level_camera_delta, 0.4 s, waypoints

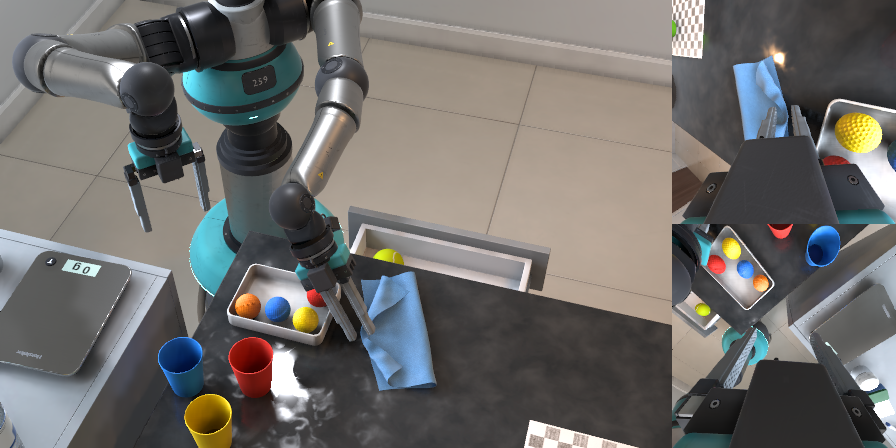R -268 954 942, 0 100 0, -89 0 -45, 80. L -1 1148 867, 42 82 -39, -89 46 -1, 21. Camera 1923, -2 72 69, 100 3 0

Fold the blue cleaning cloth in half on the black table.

R500500500 L497499499500500500502
